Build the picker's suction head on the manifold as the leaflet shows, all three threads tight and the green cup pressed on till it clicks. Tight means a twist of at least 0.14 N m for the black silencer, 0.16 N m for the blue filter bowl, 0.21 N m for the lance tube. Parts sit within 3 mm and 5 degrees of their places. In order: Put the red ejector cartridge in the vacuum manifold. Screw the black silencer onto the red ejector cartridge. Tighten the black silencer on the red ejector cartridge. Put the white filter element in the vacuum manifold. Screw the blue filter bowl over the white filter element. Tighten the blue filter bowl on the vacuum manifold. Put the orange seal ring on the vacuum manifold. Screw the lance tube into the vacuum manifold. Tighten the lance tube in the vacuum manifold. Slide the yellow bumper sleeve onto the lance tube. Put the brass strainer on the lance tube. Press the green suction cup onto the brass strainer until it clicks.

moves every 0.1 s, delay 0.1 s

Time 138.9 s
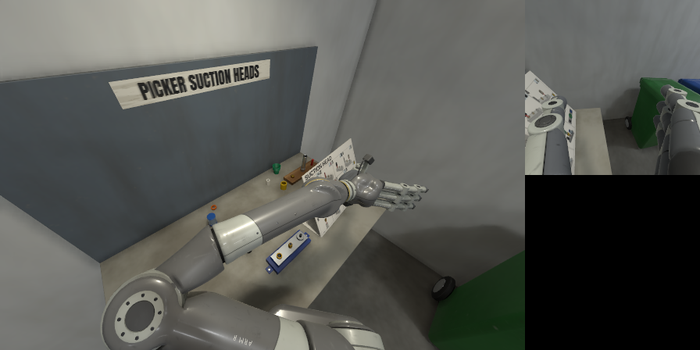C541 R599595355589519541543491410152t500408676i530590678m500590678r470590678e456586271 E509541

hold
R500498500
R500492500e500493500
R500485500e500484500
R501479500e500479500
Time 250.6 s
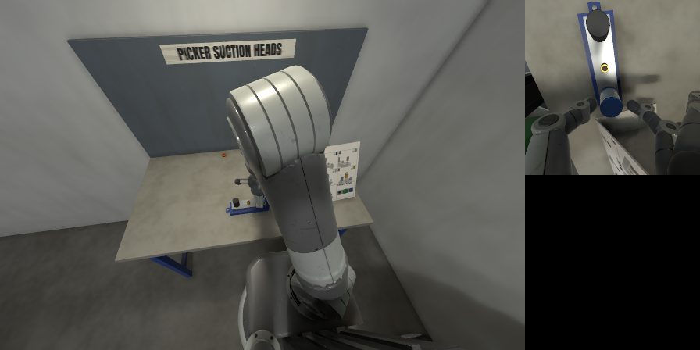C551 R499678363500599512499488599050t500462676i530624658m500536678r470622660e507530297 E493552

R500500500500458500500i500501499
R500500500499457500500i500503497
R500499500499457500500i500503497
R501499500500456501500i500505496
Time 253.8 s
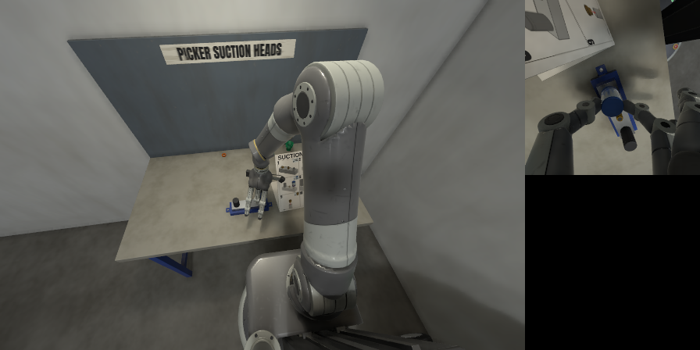C551 R499678363496599490467489406031t500471675i530610668m500525677r470610668e527533314 E493552

R500499499499555500500i500492505r500492505
R500499499500554501500i500492504r500493504
R500500500500553501500
R499500499500552500500
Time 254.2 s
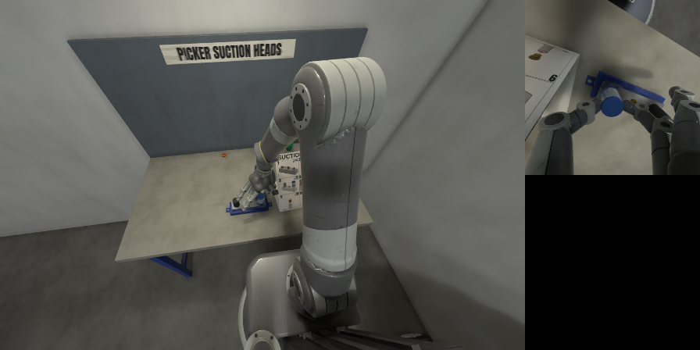C551 R499678363490599496409489461031t500471675i530600674m500525677r470600674e525531309 E493552

R499499499500550500500i500497501e487497487
R499499499500548500500
R499500499500546500500
R499500500500544501500
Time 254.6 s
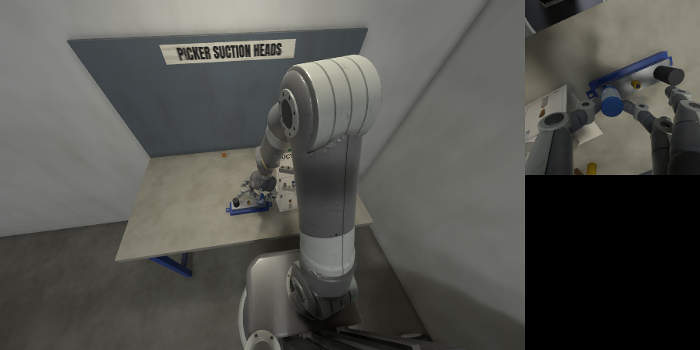C551 R499678363490599504408489537031t500471675i530595676m500525677r470599675e520529304 E493552

R499499500500544501500
R499499500500544500500
R499500500500543500500
R499500500501541500500e477503489
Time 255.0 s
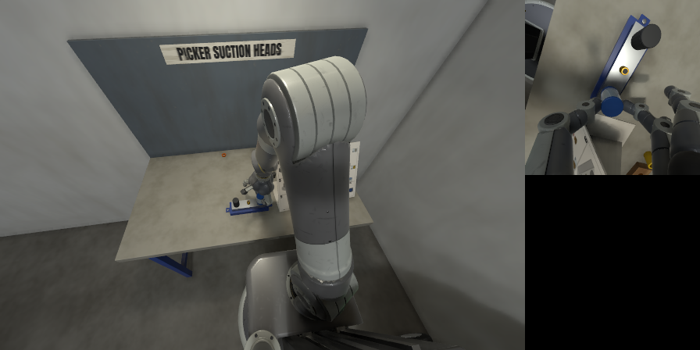C551 R499678363494599509452489587031t500471675i530595676m500525677r470599675e514529300 E493552

R499499500501536499500
R499499500500527499500
R499500501500513500500
hold
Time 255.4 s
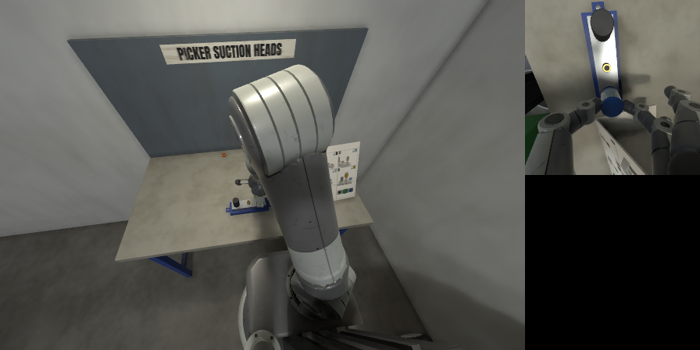C551 R499678363501599511504489599031t500471675i530595676m500525677r470599675e506530297 E493552

hold
Rt500516495m500478492r500499500
Rt500504499m500494499r500499500
Rt500499500m500501500r500501500
Rt500498500m500502500r500501500
Rt500497500m500503500
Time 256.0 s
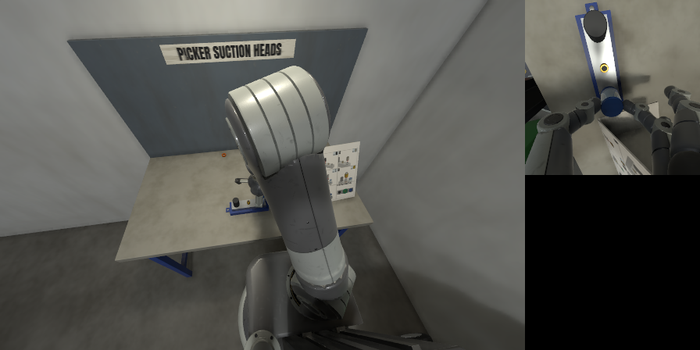C551 R499678363501599511507489599034t500469676i530595676m500527678r470599675e505530297 E493552

Rt500495500i500504498m500506500r500503498
Rt500493500i500515492m500508500r500513492
R501500500500500500500i500520489r500519487
Rt500497500i500519488r500519487
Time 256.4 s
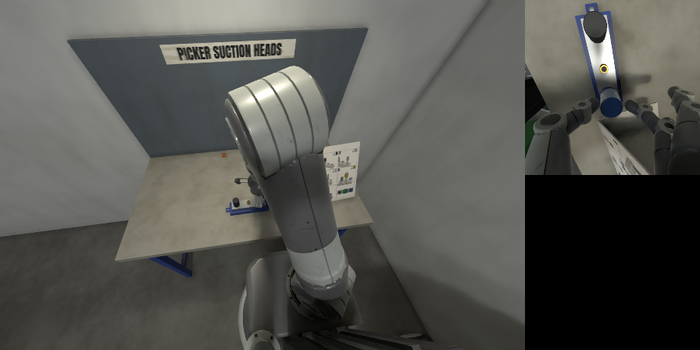C551 R499678363501599511507489599046t500463676i530604672m500533678r470606671e505530297 E493552

Ri500515489r500513490
R500500500500496500500i500510492r500508494
R500500500500483500500r500503497
R501500500500469500500i500503497r500505496
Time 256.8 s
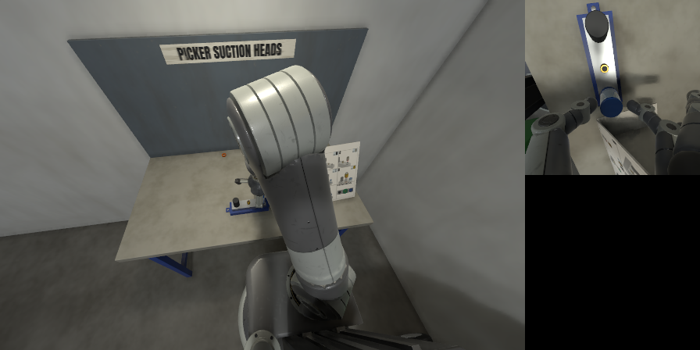C551 R499678363500599512501488599050t500462676i530622659m500535678r470621660e506530297 E493552

R501500500500461500500
R500500500500458500500r500503497
R500500500500457500500i500501499
R501499500500456500500
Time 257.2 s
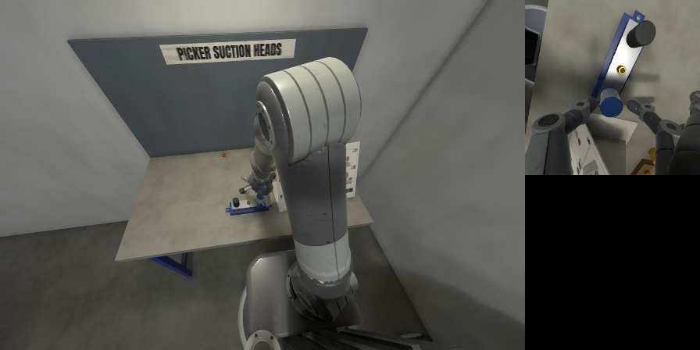C551 R498678363494599510444489582050t500462676i530624657m500535678r470625657e514529300 E493552

R501499500500456500500
R500500500499455500500
R500500501499454500500
R500500501500452501500e509503511
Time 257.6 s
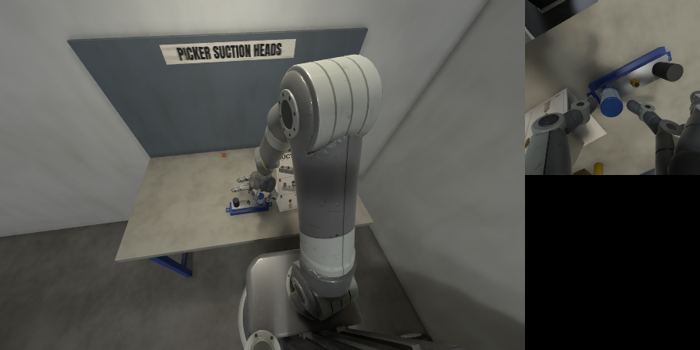C551 R498678363490599503404489527050t500462676i530624657m500535678r470625657e521529305 E493552

R500500500500450501500
R500500500500448500500
R500500501500446499500
R500500501500444500500
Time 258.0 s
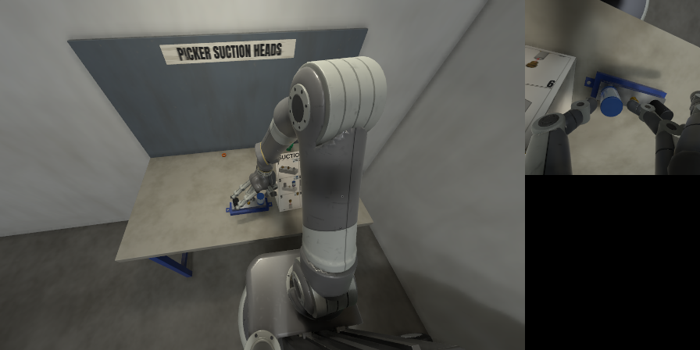C551 R499678363490599495414489451050t500462676i530624657m500535678r470625657e525531309 E493552

R500500500499444500500
R500500500500449500500
R500500500500461500500
R500500500500475499500
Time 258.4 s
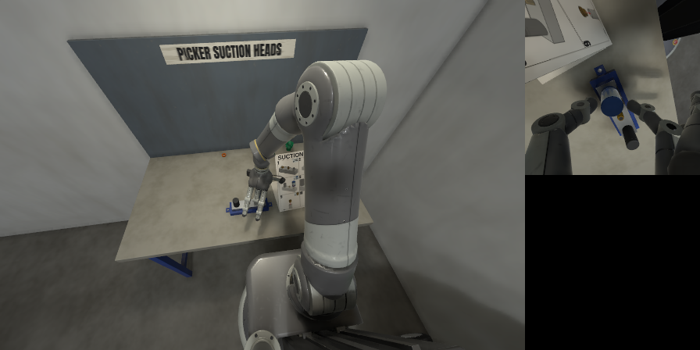C551 R499678363496599489469489406050t500462676i530624657m500535678r470625657e528533314 E493552

R500500500500489500500
R499500500500498500500
hold
hold
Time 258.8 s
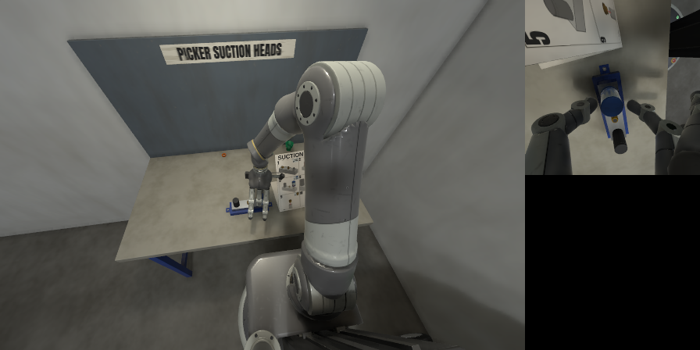C551 R498678363499599489492489401050t500462676i530624657m500535678r470625657e529533315 E493552

Rt500507500m500493500
Rt500512500m500489500
Rt500512500m500489500
Rt500502500m500497500r500499501
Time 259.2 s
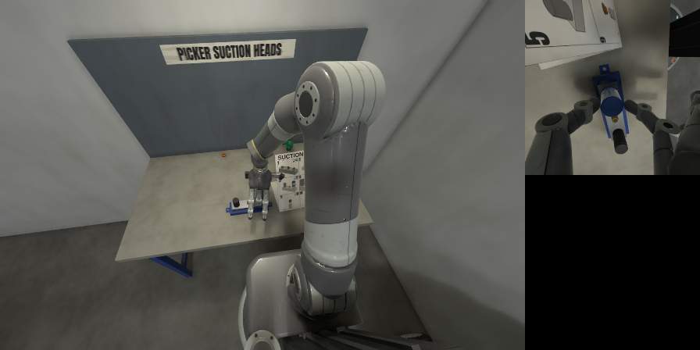C551 R499678363499599489491489401040t500467676i530624657m500530678r470625657e529533315 E493552

Rt500508497i500497503m500488496r500495504
Rt500516494i500494505m500475490r500493506
Rt500523491i500493506m500467485r500492506
Ri500492506m500468486r500492506
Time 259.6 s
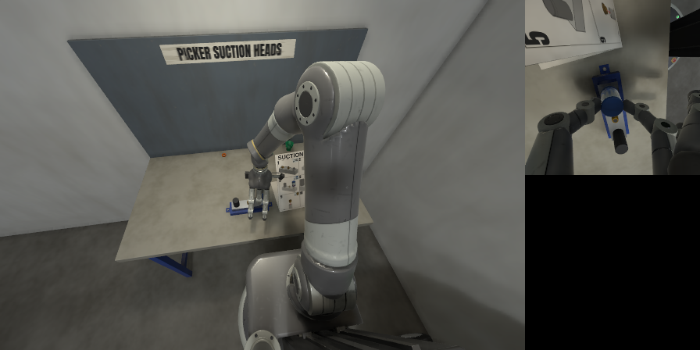C551 R499678363499599489491489401031t500471675i530620660m500525677r470620661e529533315 E493552

R500500500500507500500t500524492i500492506m500466486r500492506
R500500500500520500500t500523492i500492506r500492505
R500499500500535500500i500492505r500492505e495497494
R500499499500548500500i500492505m500466485r500492505
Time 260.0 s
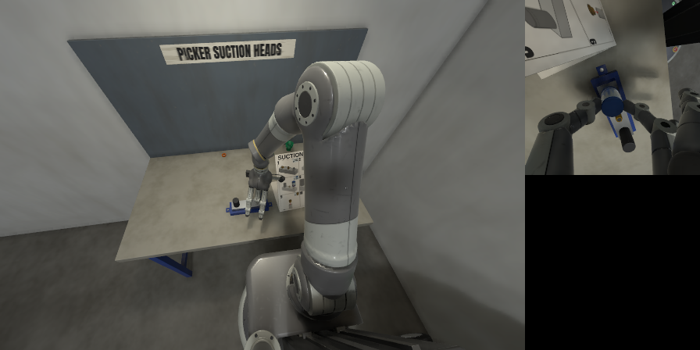C551 R499679363497599489470489405031t500471675i530611667m500525677r470610668e528533315 E493552

R500500499500554500500i500492505r500492505
R500500499500555501500i500492505r500492505
R500500500500554501500i500492504r500492504
R499500500500552500500
